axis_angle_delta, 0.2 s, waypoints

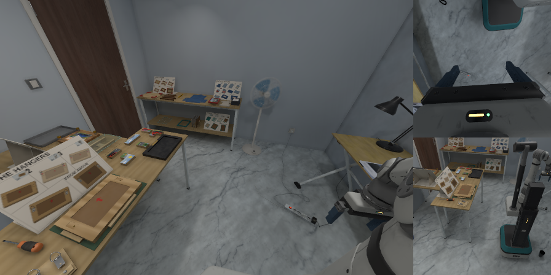R 313 -255 1052, -1 0 -100, 0 100 0, 110. Base. Camera 14 168 1531, 82 15 -55, 18 -98 0

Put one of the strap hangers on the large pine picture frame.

position: -0.3 -0.2 0.0; rotation: 0.08 -0.99 -0.07 0.4
base: 4.9 0.1 7.1
